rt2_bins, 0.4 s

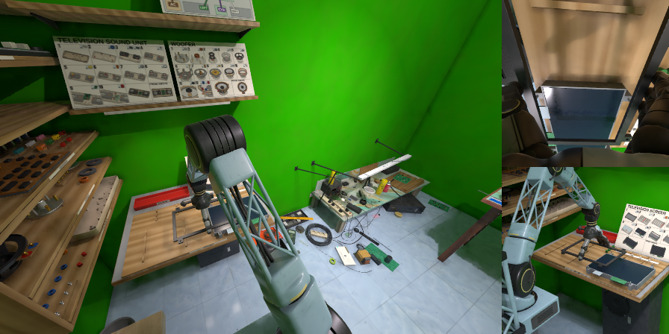R 731 142 87, 1 0 -100, 100 0 1, 152, tips 0 -115 159, 30 113 163, 0 113 163, -30 113 163. Base. Camera 22 167 838, 77 -34 -54, -40 -91 0

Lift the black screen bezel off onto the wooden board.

0 129 205 128 128 128 128 0 128 127 128 128 128 128 128 128 128 128 128 128 128 128 128
